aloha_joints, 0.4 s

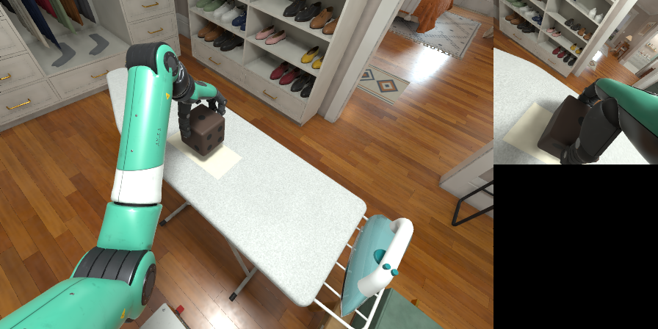R joints -39 28 96 -20 -92 29, 636 376 1002, 0 0 -100, 100 6 0, 94, tips 22 3 153, 30 117 155, 6 118 155. Camera 312 -24 1477, 51 34 -79, 66 -75 11
[-0.676, 0.482, 1.680, -0.356, -1.612, 0.500, 0.79, 0.022, 0.003, 0.153, 0.030, 0.117, 0.155, 0.006, 0.118, 0.155]

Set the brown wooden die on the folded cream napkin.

[-0.676, 0.461, 1.660, -0.356, -1.572, 0.514, 0.67, 0.023, 0.031, 0.153, 0.030, 0.102, 0.156, 0.006, 0.109, 0.155]
